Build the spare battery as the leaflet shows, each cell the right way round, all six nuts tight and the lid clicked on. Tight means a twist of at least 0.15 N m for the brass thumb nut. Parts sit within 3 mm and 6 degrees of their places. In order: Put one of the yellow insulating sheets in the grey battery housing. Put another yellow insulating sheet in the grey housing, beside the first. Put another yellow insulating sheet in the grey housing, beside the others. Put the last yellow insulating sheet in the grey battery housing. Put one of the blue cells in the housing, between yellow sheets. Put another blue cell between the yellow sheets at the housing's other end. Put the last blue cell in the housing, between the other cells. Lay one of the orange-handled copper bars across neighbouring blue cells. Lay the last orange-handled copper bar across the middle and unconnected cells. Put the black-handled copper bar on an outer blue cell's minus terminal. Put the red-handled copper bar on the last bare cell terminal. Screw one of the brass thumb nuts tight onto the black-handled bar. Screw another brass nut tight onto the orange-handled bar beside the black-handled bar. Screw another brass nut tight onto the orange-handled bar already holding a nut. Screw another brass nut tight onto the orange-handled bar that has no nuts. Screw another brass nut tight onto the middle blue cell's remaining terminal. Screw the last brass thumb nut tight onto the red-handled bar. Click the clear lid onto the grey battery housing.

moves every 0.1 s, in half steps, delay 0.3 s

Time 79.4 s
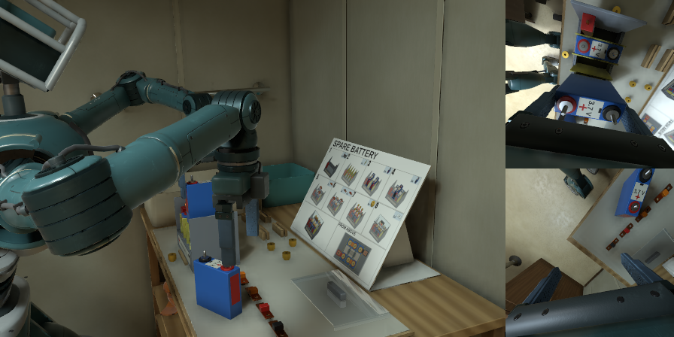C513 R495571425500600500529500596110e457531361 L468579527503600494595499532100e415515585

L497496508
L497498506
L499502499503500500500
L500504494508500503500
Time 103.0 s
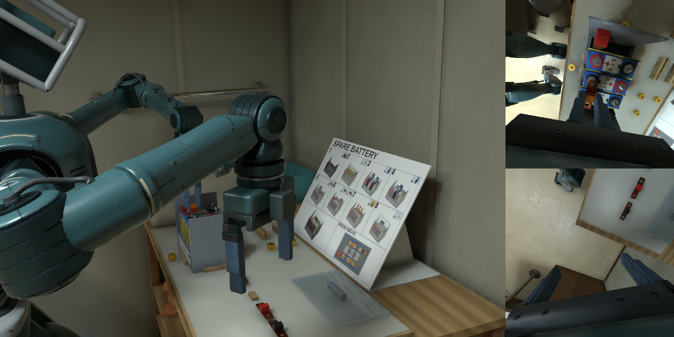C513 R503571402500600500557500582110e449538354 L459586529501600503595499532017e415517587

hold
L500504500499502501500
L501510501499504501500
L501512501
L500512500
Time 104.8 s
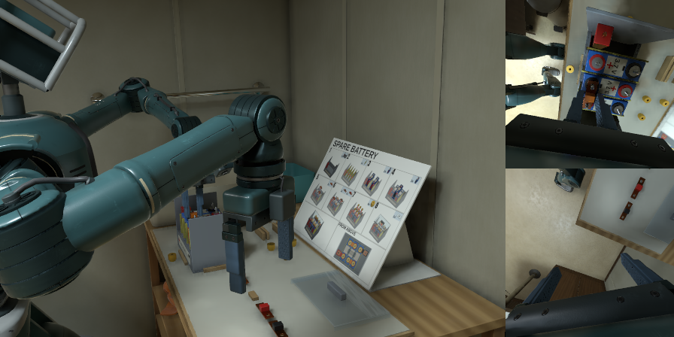C513 R503571402500600500557500582110e449538354 L460592529500600502595499530028e416520587

hold
L500482500
L503464497
L514444486e503470483
L529434469500500500505e516464468
L546452447e540476450
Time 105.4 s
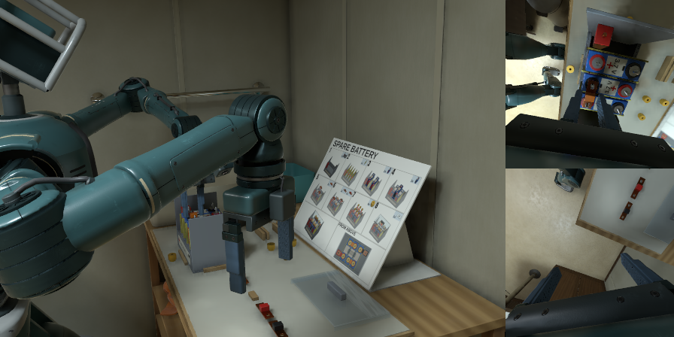C513 R503571402500600500557500582110e449538354 L460589529500600502595499530028e415518587

L559484431e562492434
L566510427500498500497e567504426
L566524427e565516426
L562540429e559528429
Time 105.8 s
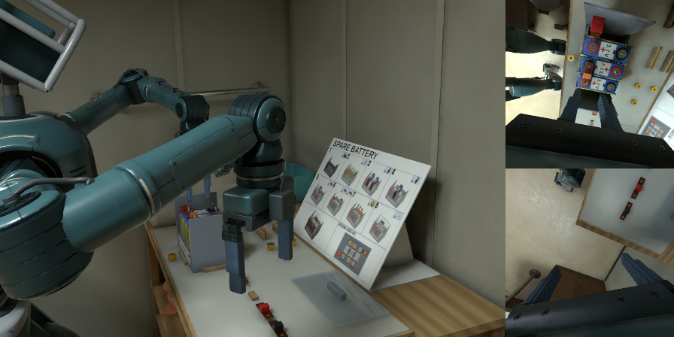C513 R503571402500600500557500582110e449538354 L467578520500600502595499530033e424513576

L557554436e552534433
L549572447499498499500e545542440
L537584458
L526594472
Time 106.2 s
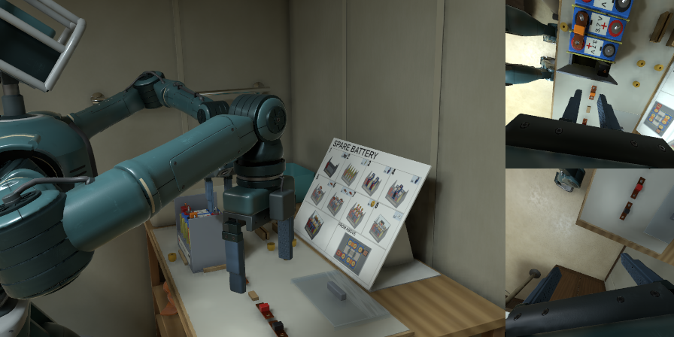C513 R503571402500600500557500582110e449538354 L480583506500600502595499531030e434516564

L516592485
L507570493
L503544497e506518492
L499522499
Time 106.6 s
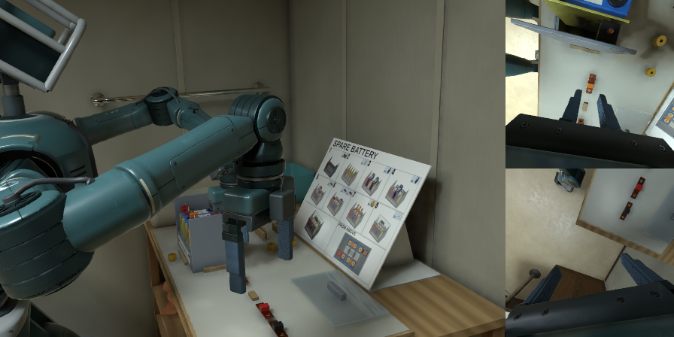C513 R503571402500600500557500582110e449538354 L489603496500600502595499532030e444530552

L499508501
L501504501
hold
hold
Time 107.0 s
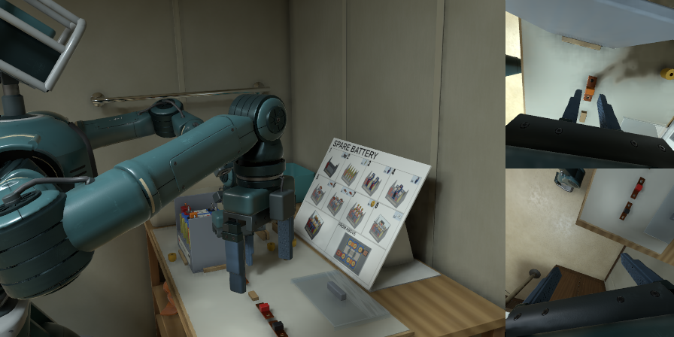C513 R503571402500600500557500582110e449538354 L489612495501600502595499532030e445533550

hold
hold
L500510500
L500520500
L497526500
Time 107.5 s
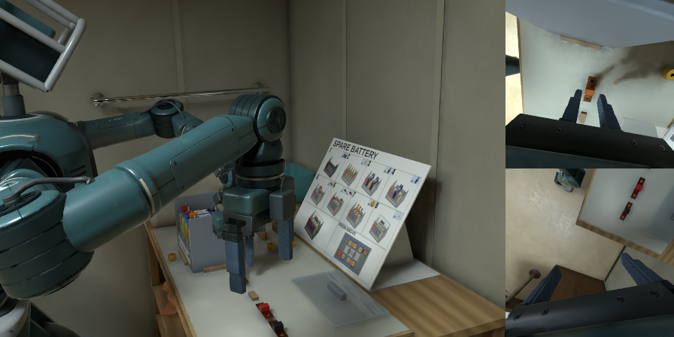C513 R503571402500600500557500582110e449538354 L489612495501600502595499532030e445533550

L497524500
L500514500501498499500
hold
L500500500500500500500
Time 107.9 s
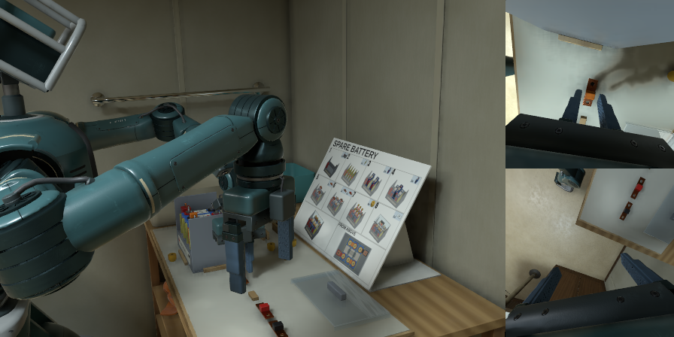C513 R503571402500600500557500582110e449538354 L489617495501600502595499532030e445536550

L500500500500500500470
L500500500500500500500
hold
hold
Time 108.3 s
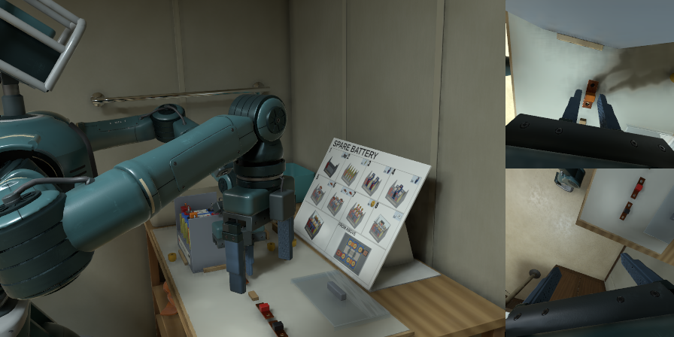C513 R503571402500600500557500582110e449538354 L489617495501600502595498533028e445536550

hold
hold
L500484500
L500464500
L501438501
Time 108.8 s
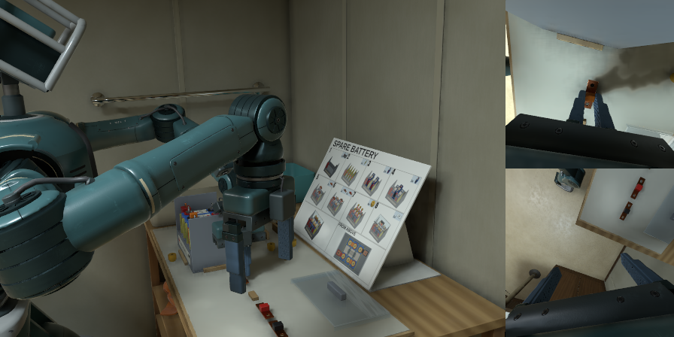C513 R503571402500600500557500582110e449538354 L489617495501600502595498532017e445536550

L501418501e489454508
L499408504e487448507
L497404511e481446512
L491410528
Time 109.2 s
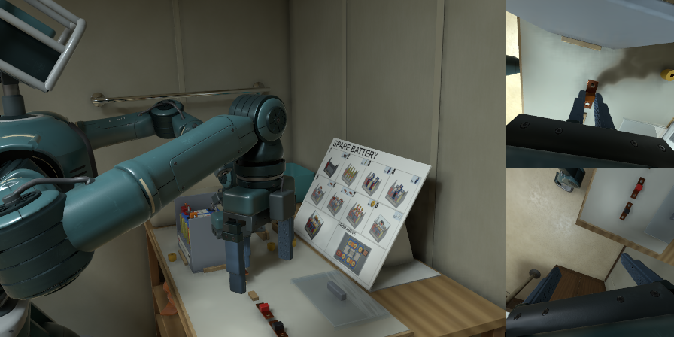C513 R503571402500600500557500582110e449538354 L489607495501600502595498532017e444530551

L484420546
L475440566
L469464580e455476569
L466486589e452486572
